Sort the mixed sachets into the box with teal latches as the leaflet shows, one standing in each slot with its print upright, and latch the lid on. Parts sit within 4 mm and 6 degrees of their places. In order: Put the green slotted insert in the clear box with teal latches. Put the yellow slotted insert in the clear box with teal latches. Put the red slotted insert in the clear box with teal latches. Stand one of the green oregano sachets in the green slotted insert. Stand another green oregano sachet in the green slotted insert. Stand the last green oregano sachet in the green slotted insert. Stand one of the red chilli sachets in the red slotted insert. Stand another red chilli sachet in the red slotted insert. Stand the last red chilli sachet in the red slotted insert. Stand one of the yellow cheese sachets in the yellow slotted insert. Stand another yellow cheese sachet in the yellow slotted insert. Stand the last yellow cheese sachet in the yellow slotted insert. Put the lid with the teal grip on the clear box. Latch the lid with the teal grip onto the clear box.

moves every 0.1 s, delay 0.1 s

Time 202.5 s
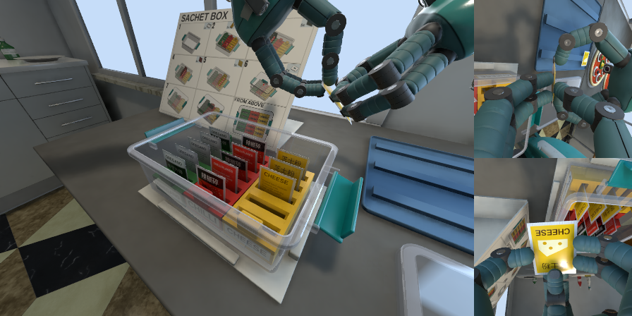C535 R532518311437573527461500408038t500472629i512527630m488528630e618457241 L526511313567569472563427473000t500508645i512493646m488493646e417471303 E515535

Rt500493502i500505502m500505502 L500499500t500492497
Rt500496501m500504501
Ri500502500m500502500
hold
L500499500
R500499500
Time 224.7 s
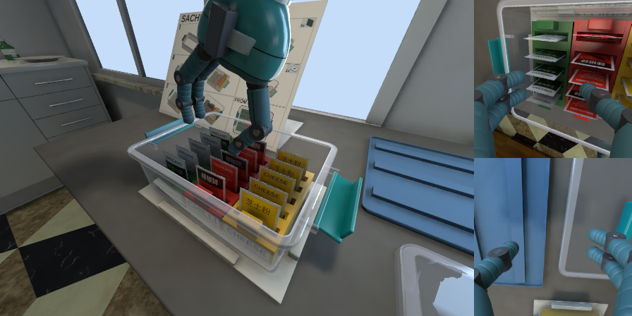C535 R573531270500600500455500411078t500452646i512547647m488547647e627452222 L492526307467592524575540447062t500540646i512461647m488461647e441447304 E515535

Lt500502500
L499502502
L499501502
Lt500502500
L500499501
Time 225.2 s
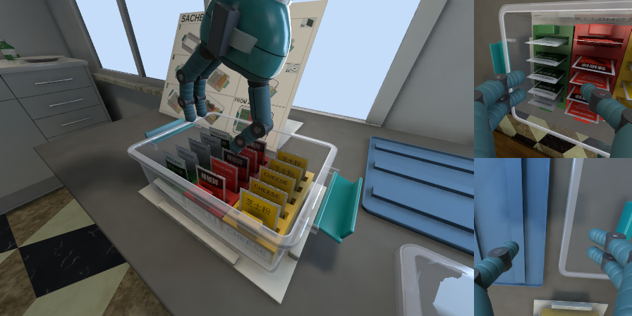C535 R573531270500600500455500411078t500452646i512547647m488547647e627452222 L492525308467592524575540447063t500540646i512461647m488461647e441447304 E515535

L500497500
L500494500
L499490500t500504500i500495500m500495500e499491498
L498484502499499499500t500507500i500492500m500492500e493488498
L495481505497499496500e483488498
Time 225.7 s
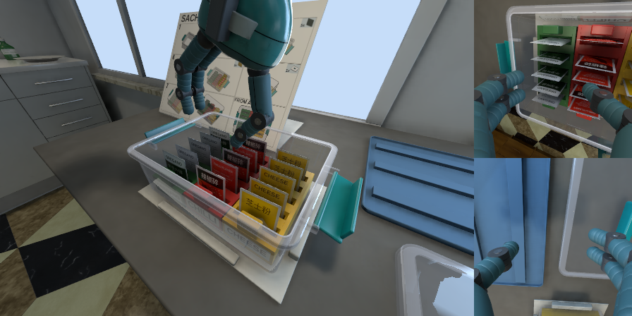C535 R573531270500600500455500411078t500452646i512547647m488547647e627452222 L492522308467591524575541447068t500543646i512459647m488459647e441445303 E515535

L489487512494499489500
L483494518491498483500
L478498524487497478500m500499500
L475499527485496475500
L474499529484496474500
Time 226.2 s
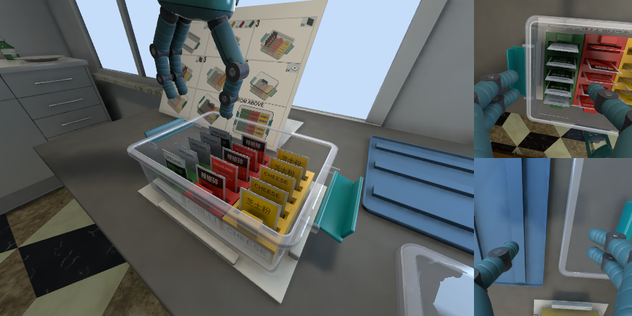C535 R573531270500600500455500411078t500452646i512547647m488547647e627452222 L484517316494600507584509446078t500548646i512453647m488453647e419445301 E515535

L473499529484496474500
L474499529484496474500
L476500528485497475500
L479501524487497478500
L483501519489498482500
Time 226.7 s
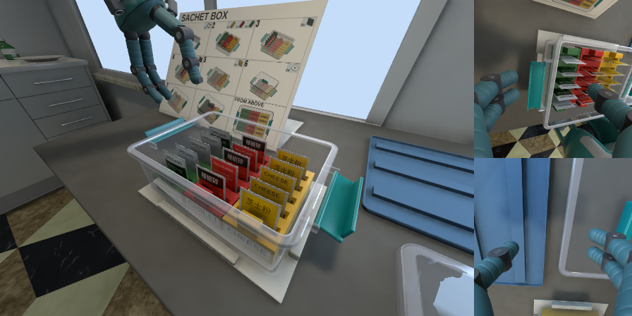C535 R573531270500600500455500411078t500452646i512547647m488547647e627452222 L473516330536592482580460456078t500548646i512453647m488453647e394456293 E515535

L488500513493499488500
L493501507495499492500
L497500503
L499501501
hold
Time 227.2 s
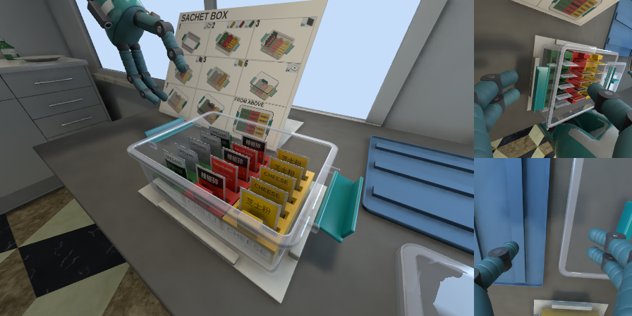C535 R573531270500600500455500411078t500452646i512547647m488547647e627452222 L467516336555579473571438465078t500548646i512453647m488453647e391462291 E515535

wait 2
Rt500496501i500504501m500504501
Rt500490502i500513502m500513502
Rt500481502i500519501m500517501
Rt500480500i500517500m500516500
Ri500514498m500514498
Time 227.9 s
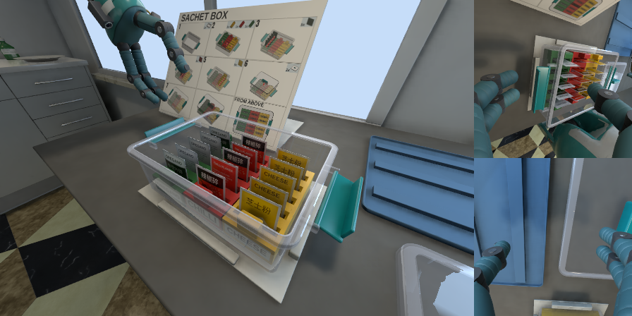C535 R573531270500600500455500411108t500437648i512563648m488562648e627452222 L467516336555579473571439465078t500548646i512453647m488453647e391462292 E515535

Rt500491498m500510499
Rt500495498m500506499
Rt500498499
B499501499
B494505493
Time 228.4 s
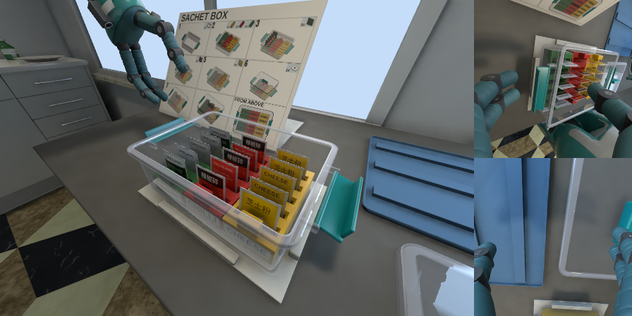C535 R573531270500600500455500411126t500425645i512573647m488574647e627452222 L467516336555579473571439465078t500548646i512453647m488453647e391462292 E515535

B485513483
B475522472
B468528466
B466529464
B470525468
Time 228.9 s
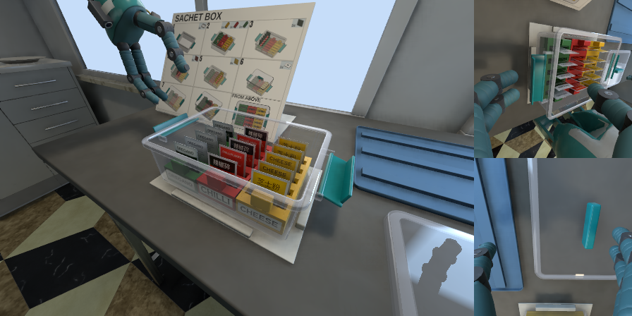C535 R573531270500600500455500411126t500425645i512573647m488574647e627452222 L467516336555579473571439465078t500548646i512453647m488453647e391462291 E515535

B478519475
B490509487
hold
hold
hold
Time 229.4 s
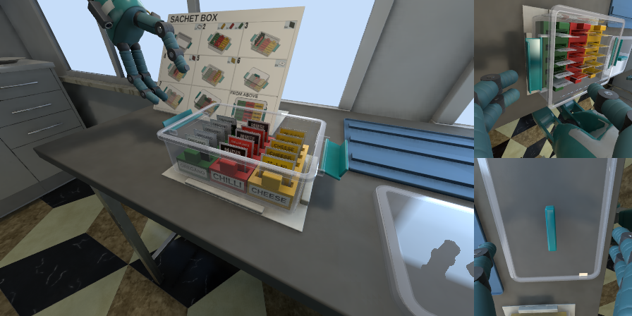C535 R573531270500600500455500411126t500425645i512573647m488574647e627452222 L467516336555579473571439465078t500548646i512453647m488453647e391462291 E515535

hold
hold
hold
hold
hold
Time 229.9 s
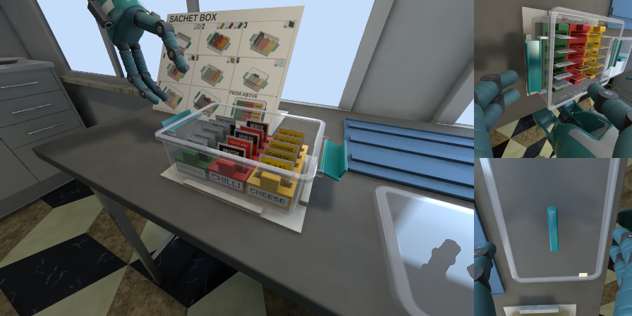C535 R573531270500600500455500411126t500425645i512573647m488574647e627452222 L467516336555579473571439465078t500548646i512453647m488453647e391462292 E515535

hold
R499503500t500502500i500498500m500498500
R500507500t500510500i500490500m500490500
R500509499t500512500i500488500m500489500
R500509499t500511500i500489500m500490500
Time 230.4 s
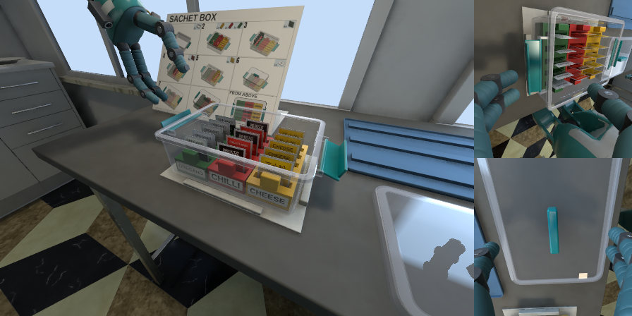C535 R573532270500600500455500411118t500432646i512567647m488567647e627452223 L467516336555579473571439465078t500548646i512453647m488453647e391462292 E515535

R499510500t500508500i500489500m500490500
R499510500t500506500i500489500m500490500
R500509499t500505500i500489500m500490500
R501510499t500506500i500489500m500490500
R500512500t500507500i500489500m500490500
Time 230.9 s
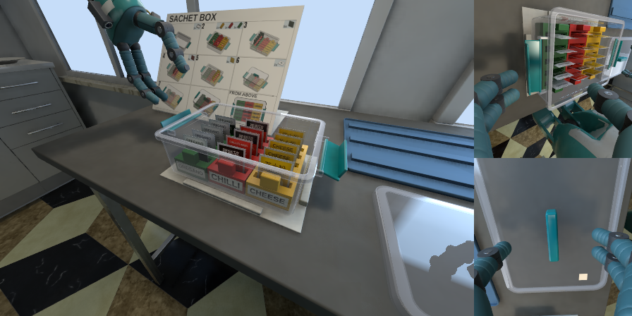C535 R573537270500600500455500411090t500444646i512550647m488552647e627455224 L467516336555579473571439465078t500548646i512453647m488453647e391462292 E515535

R500513500t500508500i500489500m500489500
R500512500t500508500i500488500m500489500
R500510500t500501500i500495500m500496500
R500506500t500501500i500495500m500495500
R500502500t500503500i500495500m500495500
